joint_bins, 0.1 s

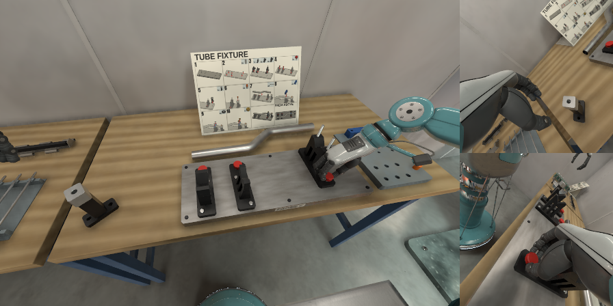R joints 71 83 -74 106 118 -65 -71, 393 -351 914, 0 -1 -100, 12 99 -2, 19, tips 14 30 124, 22 65 125, 4 63 124. L joints 143 93 -108 131 88 -79 30, 396 360 1098, 0 0 -100, -98 17 0, 47, tips 15 -16 125, 24 -77 126, 6 -78 125. Torso joints 285. Base. Camera 154 -13 1338, 66 -11 -75, -17 -99 0

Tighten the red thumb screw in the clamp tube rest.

124 139 127 143 110 154 171 11 128 125 130 128 130 129 128 129 128 128 128 128 128 128 128 128 126 128 128 128 128 128 128 128 128 128 128 128 128 128
